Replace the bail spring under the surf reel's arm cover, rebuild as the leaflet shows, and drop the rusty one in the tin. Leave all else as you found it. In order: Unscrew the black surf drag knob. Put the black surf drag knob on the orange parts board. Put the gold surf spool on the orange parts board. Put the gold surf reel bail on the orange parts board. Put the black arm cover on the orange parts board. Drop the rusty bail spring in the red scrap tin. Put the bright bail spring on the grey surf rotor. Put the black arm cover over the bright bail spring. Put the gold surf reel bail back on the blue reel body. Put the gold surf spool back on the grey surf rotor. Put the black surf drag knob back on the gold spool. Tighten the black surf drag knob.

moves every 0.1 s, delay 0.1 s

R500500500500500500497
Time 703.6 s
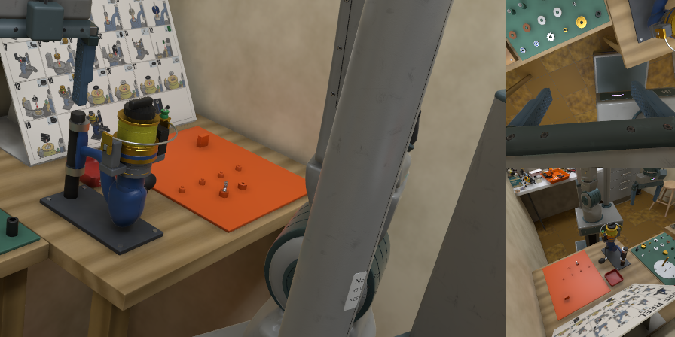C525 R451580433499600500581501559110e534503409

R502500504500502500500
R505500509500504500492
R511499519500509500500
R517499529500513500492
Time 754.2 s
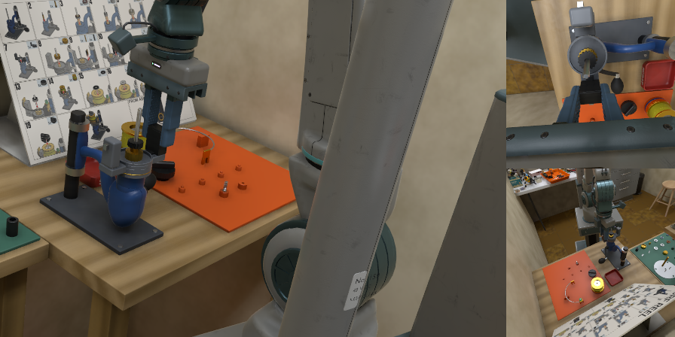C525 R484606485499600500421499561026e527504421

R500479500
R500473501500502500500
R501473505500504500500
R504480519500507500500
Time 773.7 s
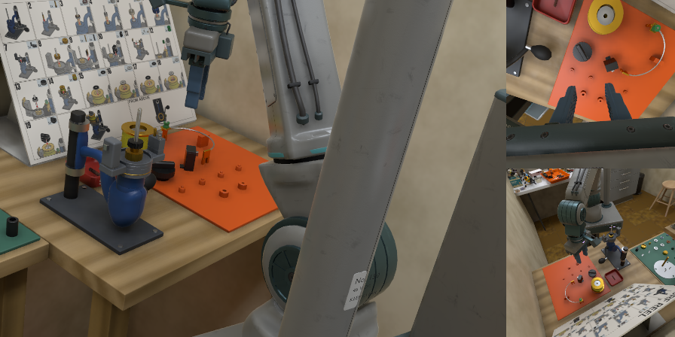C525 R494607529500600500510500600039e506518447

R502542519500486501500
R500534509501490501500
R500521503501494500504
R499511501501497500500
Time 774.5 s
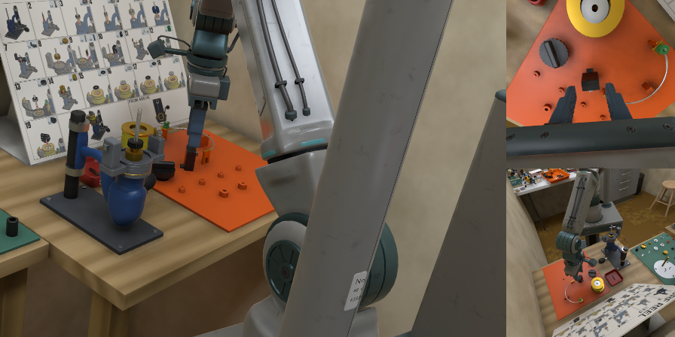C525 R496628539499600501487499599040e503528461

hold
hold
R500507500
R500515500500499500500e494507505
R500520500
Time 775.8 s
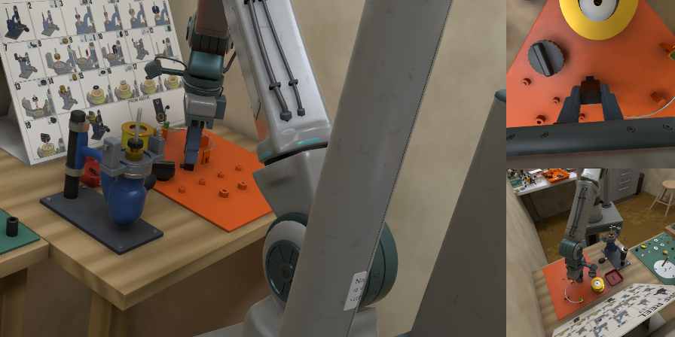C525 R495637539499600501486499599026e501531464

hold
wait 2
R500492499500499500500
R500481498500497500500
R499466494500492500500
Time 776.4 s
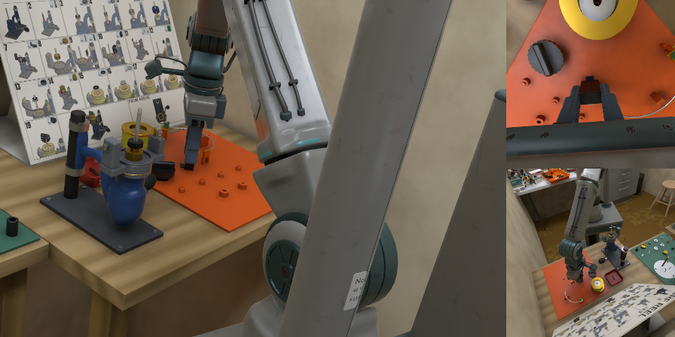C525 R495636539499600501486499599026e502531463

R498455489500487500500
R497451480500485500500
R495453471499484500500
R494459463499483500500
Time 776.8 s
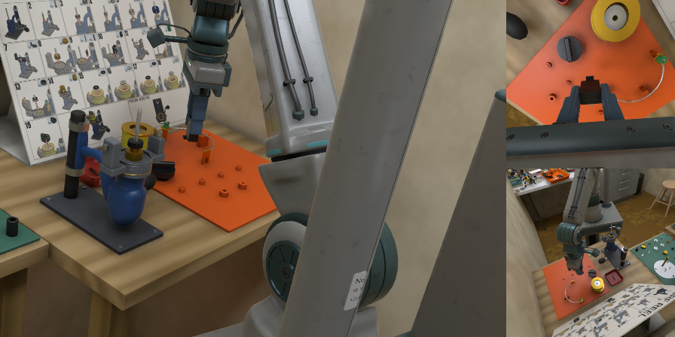C525 R495618534499600501470498595027e507522454

R493464458500483500500
R492468454500484499500
R491472451499484499500
R491475449499484500500
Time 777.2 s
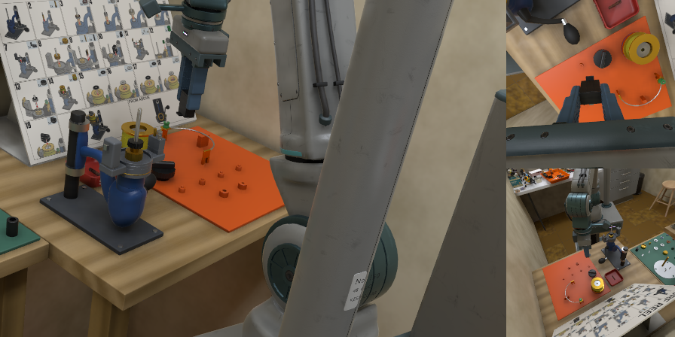C525 R491602517499600501447498585026e516511438

R492477449500484500500
R492481449500484500500
R491487453499485500500
R493499466499488500500
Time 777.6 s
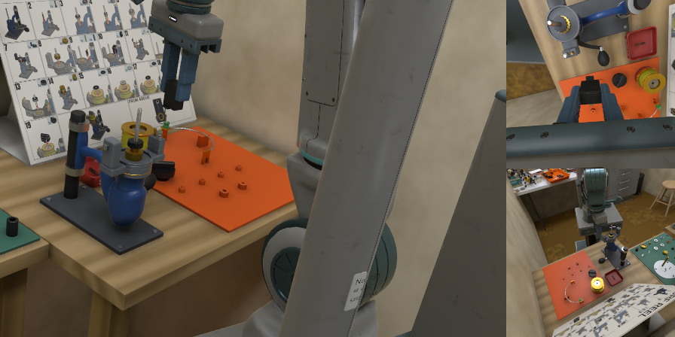C525 R486592495499600502429498570026e528504421

R496509479499492499500
R498511491499496499500
R499506497500498500500
R500503500
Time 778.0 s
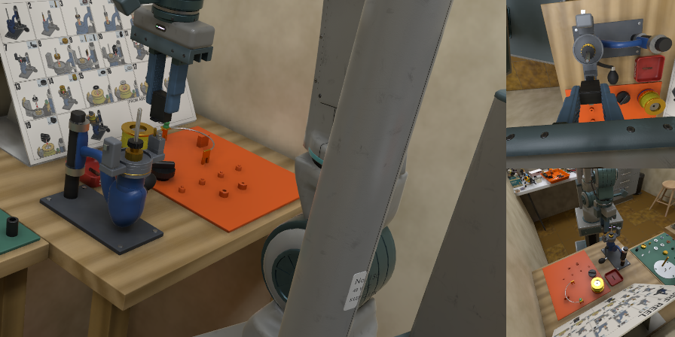C525 R484594484500600501420500560026e532503417

hold
hold
hold
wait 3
R500505502493500501500
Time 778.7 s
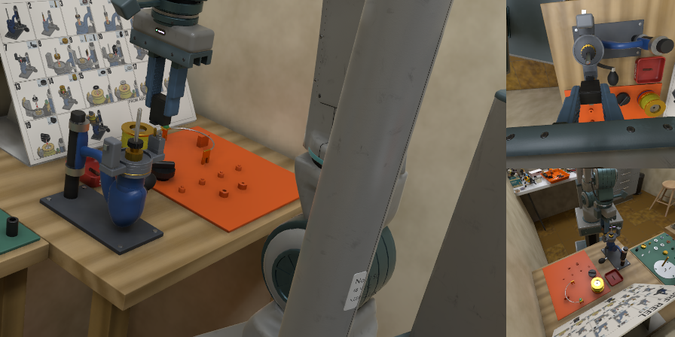C525 R484594484500600501420499560026e532503417

R499510503486500501500
R499513504483499501500
R500511503485499501500
R501508502491500501500
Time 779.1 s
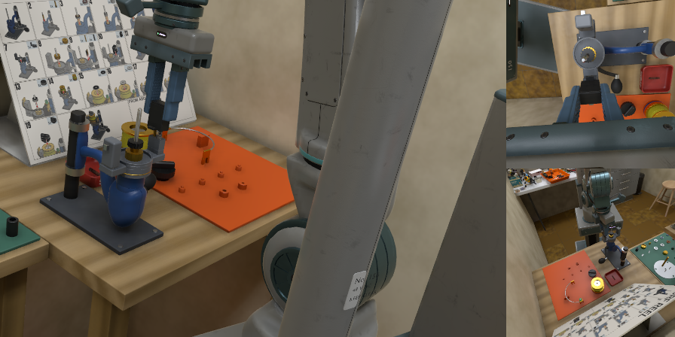C525 R484598485498599485419507558026e525505424

R500505501
R500502499
hold
R501500498
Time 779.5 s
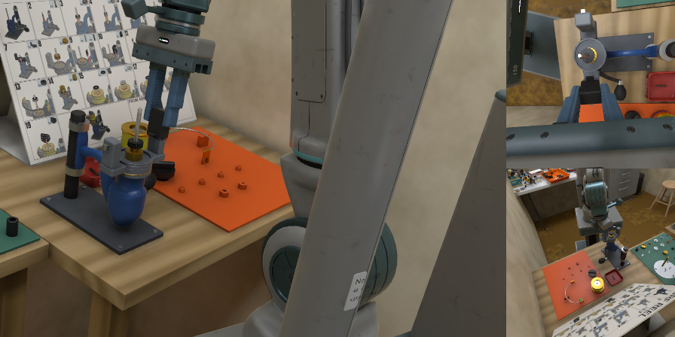C525 R484600486497597477419511558026e522507428

R501500497501500500500
R500501497507500500500
R500502497513500499500
R500502497516501498500
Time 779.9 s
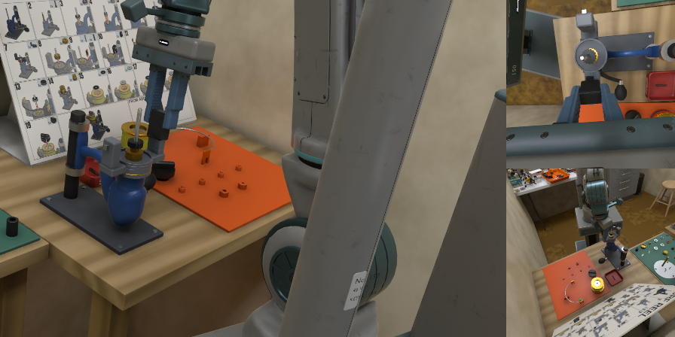C525 R484601485497598481419509558026e523506426

R500503498515501499500
R500504500509500499500
R500504500503500500500
R499503501
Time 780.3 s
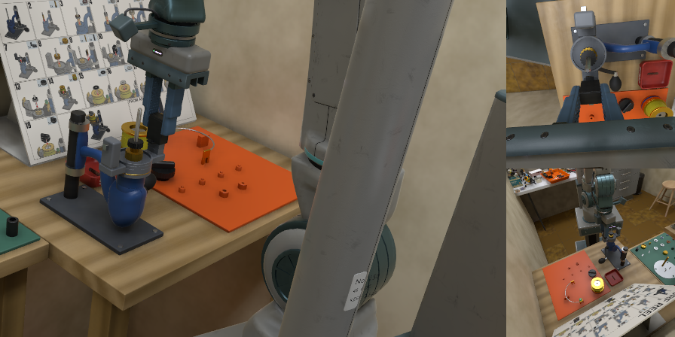C525 R484602484500600501420499560026e529504419

hold
hold
hold
R500504500
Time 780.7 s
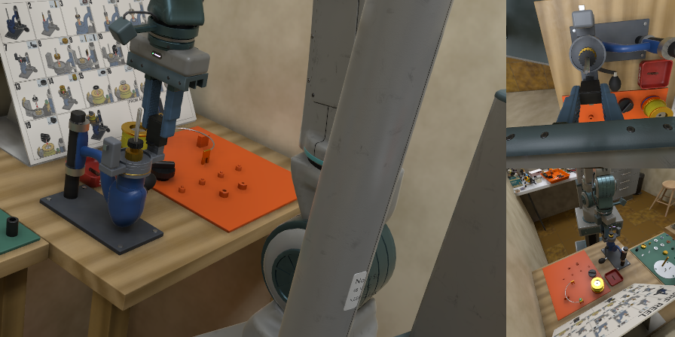C525 R484603484499600501420499560026e529504419

R500509500
R500510500
R500507500
R500505500
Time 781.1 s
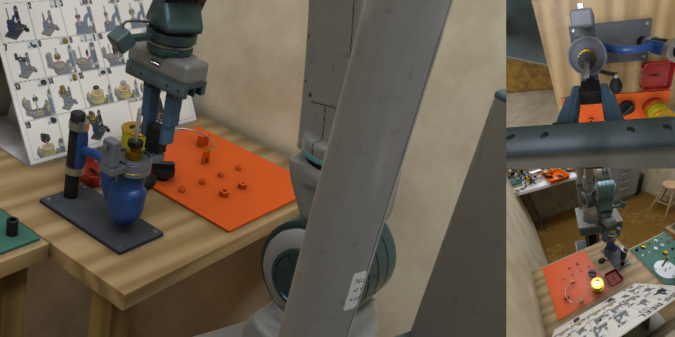C525 R484606485499600501420499560026e527504420

hold
R500503500
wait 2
R500501500
R500498500
hold
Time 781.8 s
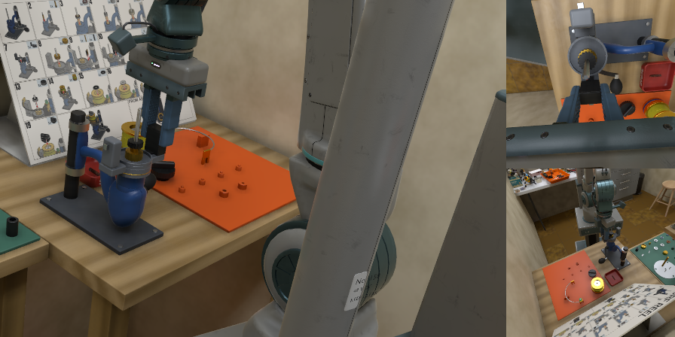C525 R484606484499600500420499560026e527504421

hold
R500499500500500500515
R500499500500500500514
hold
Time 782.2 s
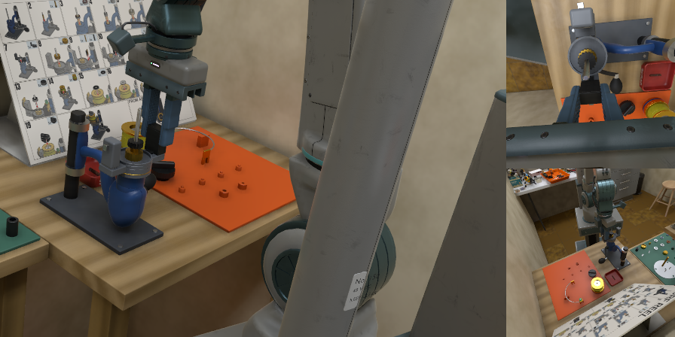C525 R484606484500600501420499560038e527504420

hold
R500498500
R501491500
R501483501
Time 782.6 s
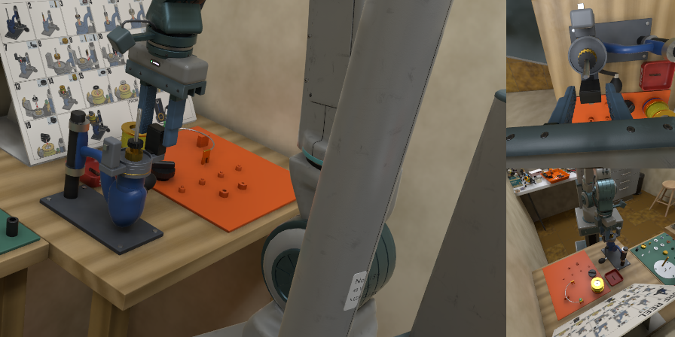C525 R484605484500600501420499560040e527504420

R501473505
R503468512
R508475528
R511488544500500500495
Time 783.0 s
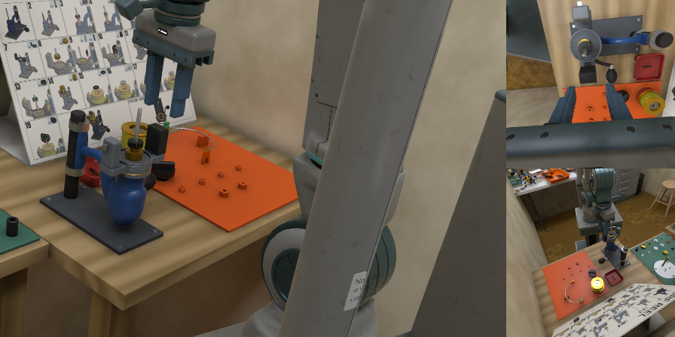C525 R485593488499600501420499560040e531504418

R513502553e472508526
R513510554500500500494
R513516553500500500500
R514519553500500500495
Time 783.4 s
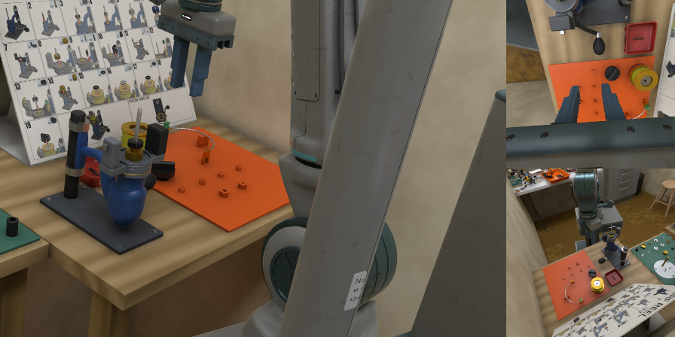C525 R491595510499600501420499560029e521507429

R513523551
R512527549501500500494
R511532546
R510537542
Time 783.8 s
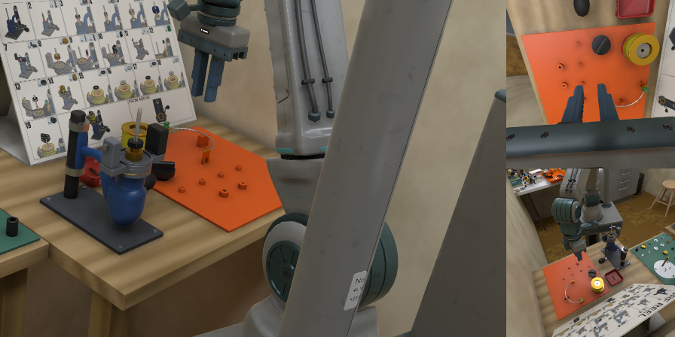C525 R498605531500600500420500560018e513515447

R508543534
R506546525500501501500e490526531
R503540514
R501530507501500500500
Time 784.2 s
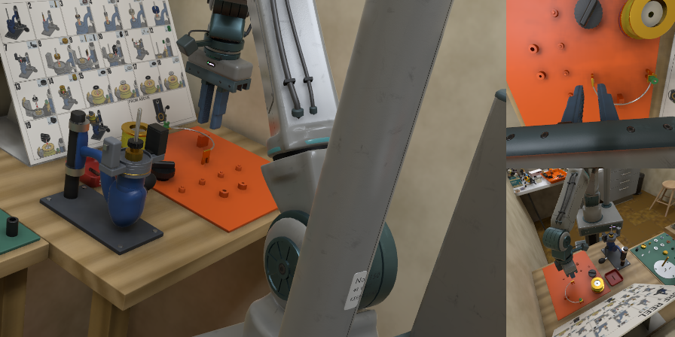C525 R502623544499600500420500560018e509527463

R501517502
R500508500
hold
hold
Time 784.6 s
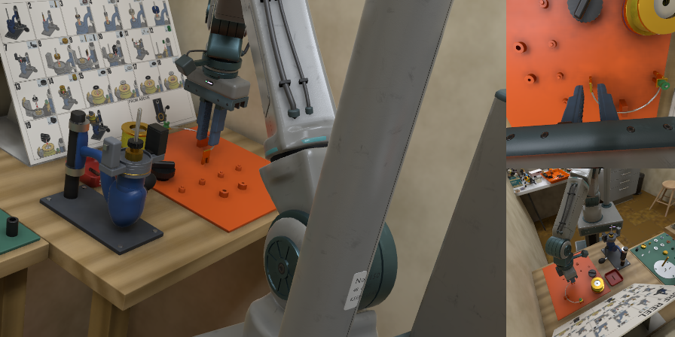C525 R502630545499600500420499560018e508530467

R500500500
hold
R500501500
R500506500
R499511500
R499514500
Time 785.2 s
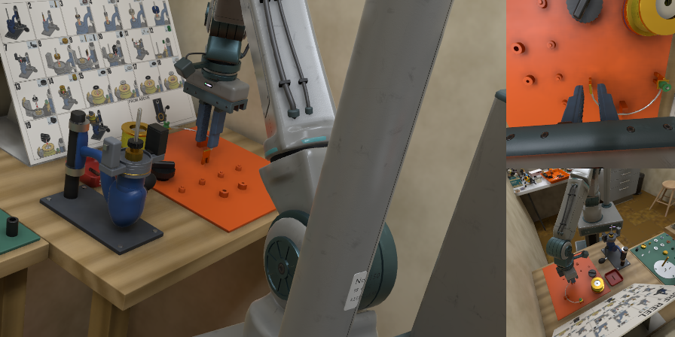C525 R502631545499600501420499560018e507531467

R500514500
R500509500
R500504500
hold
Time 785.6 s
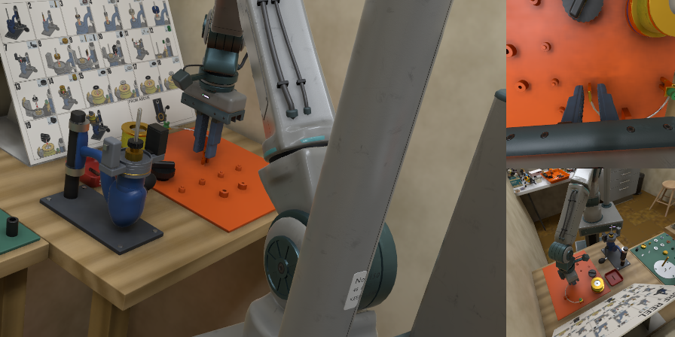C525 R501636546499600501420499560018e507533469

hold
R500500500500500500482
hold
hold
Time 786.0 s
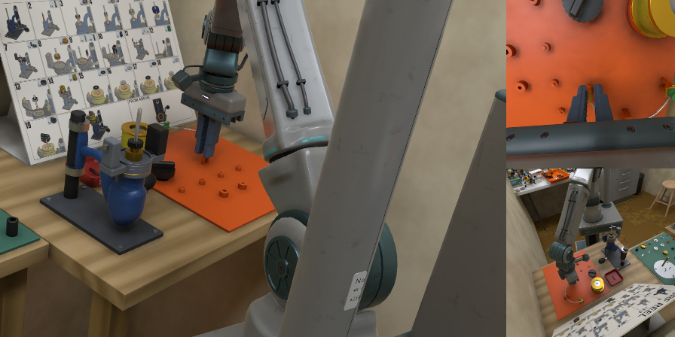C525 R501636545499600501420499560004e507533469

R500500500
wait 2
R500492500500502500500
R500481499500505500500
R499466496500511500500
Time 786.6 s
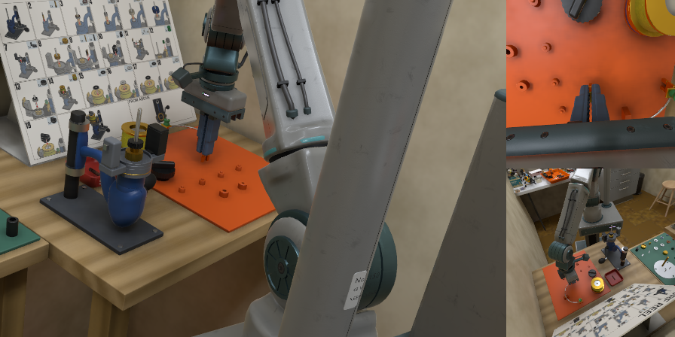C525 R501634546499600501421499562003e507533469

R498456493500516500500
R496452487500519500500e499481475
R493452482500519500500e499481471
R490455475499519500500e501480469
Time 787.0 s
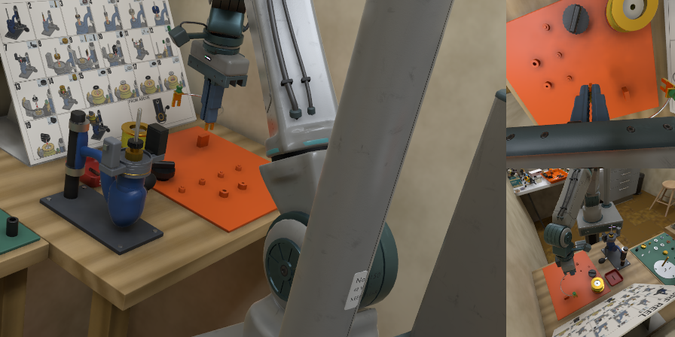C525 R500616541499600501438499579003e507526461

R490459470499520500500
R488464465499520500500
R486467462499519500500
R484471459500519500500
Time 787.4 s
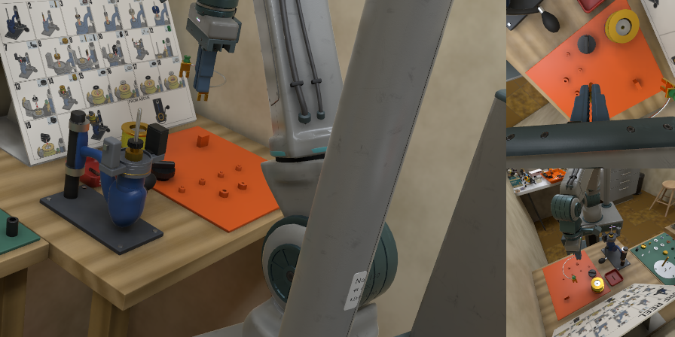C525 R494599528499600501464499593003e508516446

R484475457500520500500
R483479455499520500500
R483481455499519500500
R483483454499519499500
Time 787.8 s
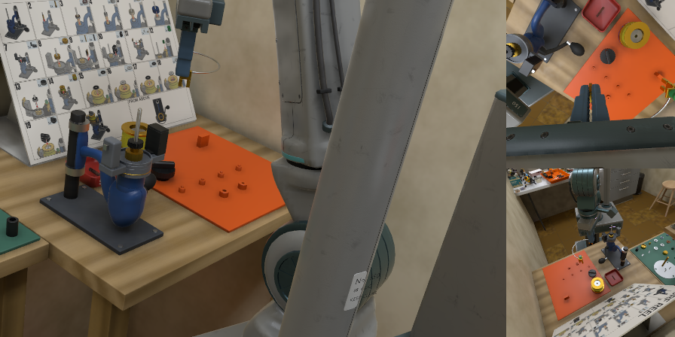C525 R487588510499600501492499600003e515509430

R483485453500520500500
R482487453500520500500
R482489452499520500500
R481493452499520500500
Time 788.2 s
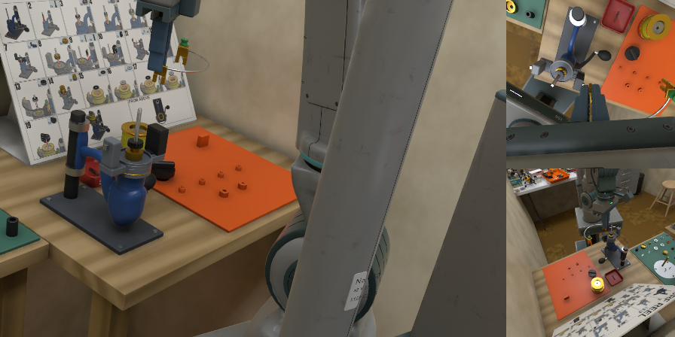C525 R478582490499600501522499598003e526504419

R482499452500520500500
R484510456500519500500
R486520462499518500500
R490524476499515500500
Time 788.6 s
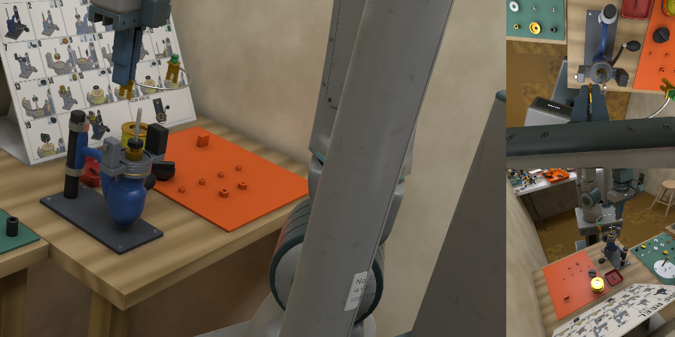C525 R470584470499600501548499587003e535503414

R495523489500511500500
R499516497500506500500
R500508500
hold
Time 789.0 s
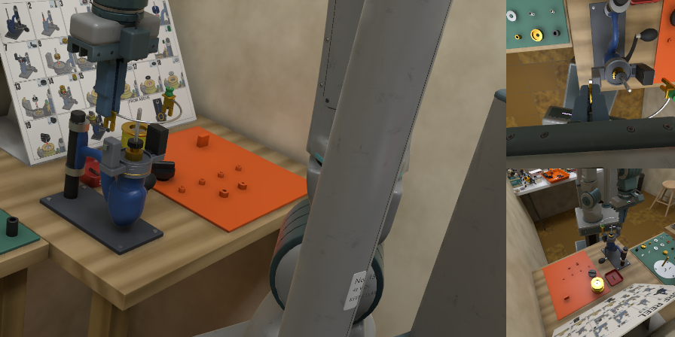C525 R468592465500600501560500580003e533503413

hold
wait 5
R501502498504499503500
R501504497508498507500
R503504496510499510500
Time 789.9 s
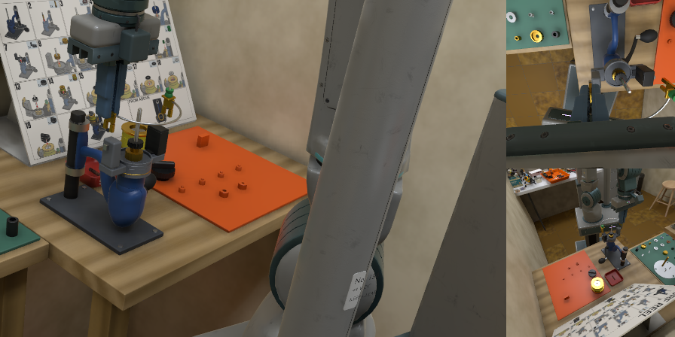C525 R468593465498600503560499580003e534503413

R503504498510500511500
R502504498510500511500e534502499
R502504497510500511500e531503499
R501504498506500507500
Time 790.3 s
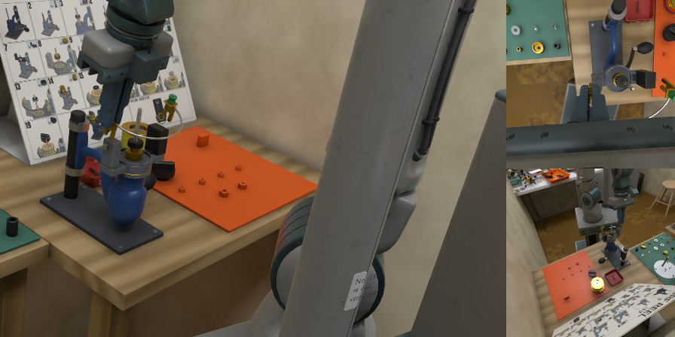C525 R469594464483597518559495580003e548503411

R501504500
R500504501
R501502501500500500500
R501501501499499501500
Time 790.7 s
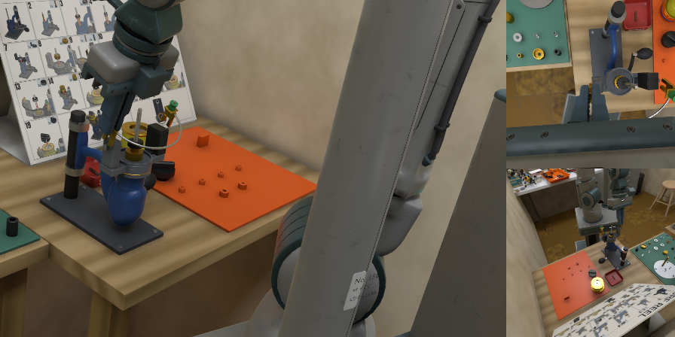C525 R469596464478595523560494580003e552503411

R501502501498499502500
R500503500498499502500
R500503500498499501500
R499502501
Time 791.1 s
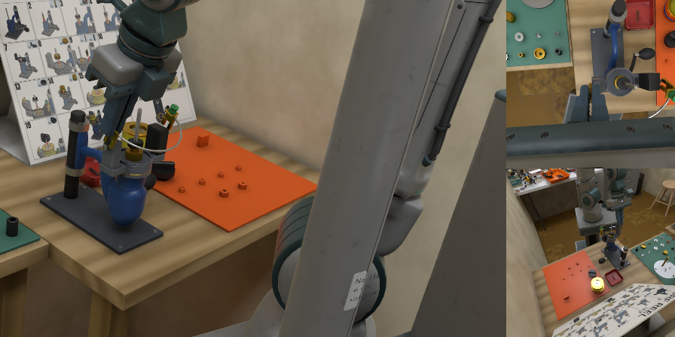C525 R470597464475594521559497581003e552503411

R498501502499500499500
R497501502496500494500
R497501502492500488500
R497502502491500486500
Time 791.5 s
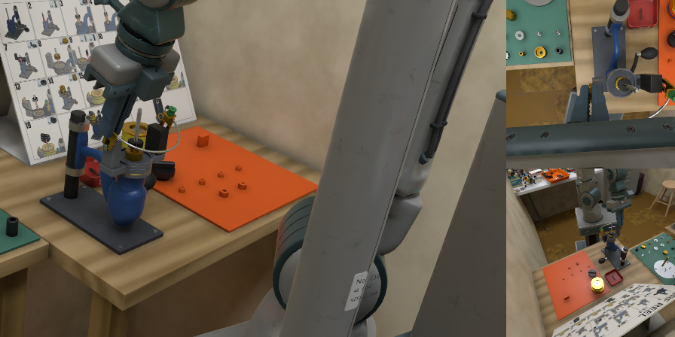C525 R469598465478596518558498581003e549503412

R498502501491500486500
R499503501492500488500
R499503501493500490500
R499502500496500494500
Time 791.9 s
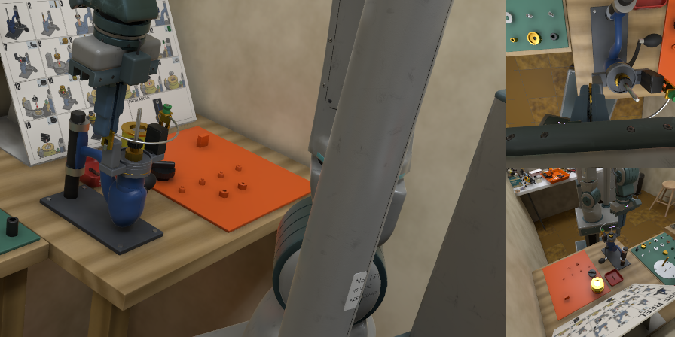C525 R468599465497600504558499581003e532503414

hold
R501500500
hold
hold
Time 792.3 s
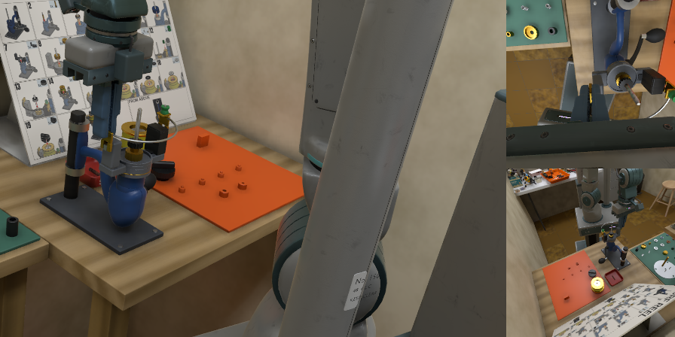C525 R468599465502600500558499581003e528504414

hold
R500502500
R500504500
R500506500
R500505500
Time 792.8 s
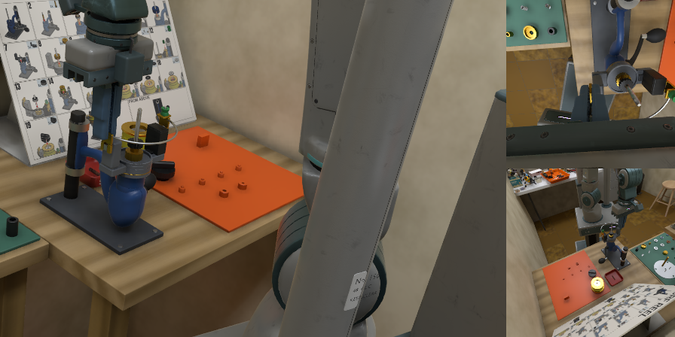C525 R468600465502600500558499581003e527504414

R500504500
hold
R501504500
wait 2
R500501501
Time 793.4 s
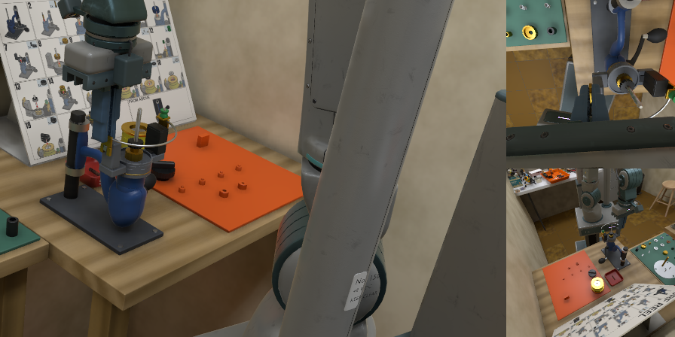C525 R468601465503600500558499581003e527504414

R501498501
R500497500
R500498500
hold
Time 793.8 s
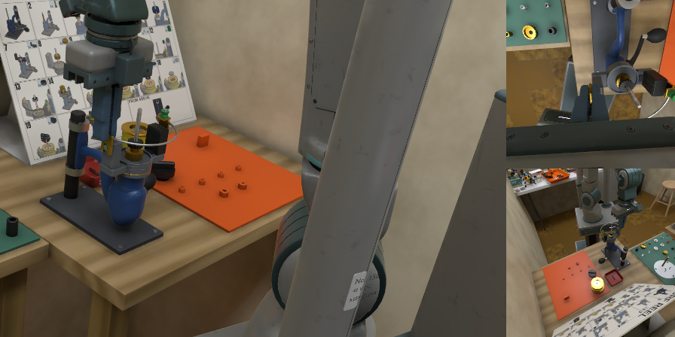C525 R468600465503600500558499581003e527504414

hold
R500499500500500500515
hold
R500499500
hold
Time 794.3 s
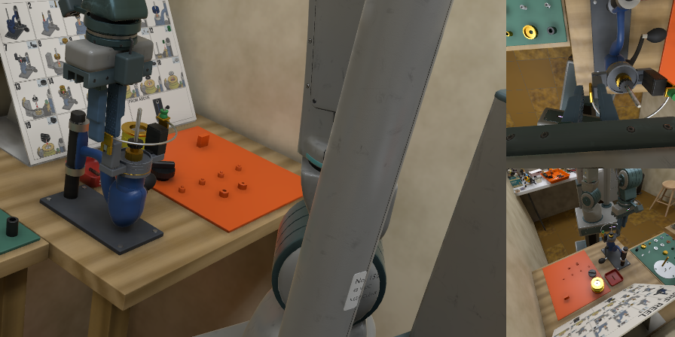C525 R468600465503600499558499581018e527504414

R500495500
R500487500
R500479506500499500500
R500473518500497501500
